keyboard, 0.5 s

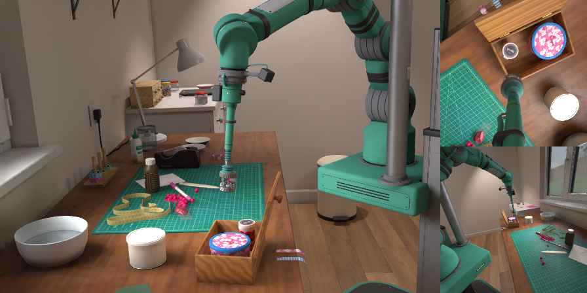R -2 351 1130, -11 99 -9, -46 -12 -88, 0. Camera 535, -1 25 97, 100 5 0

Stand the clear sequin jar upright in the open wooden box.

> a12 f38 s47 i5 q3 l6
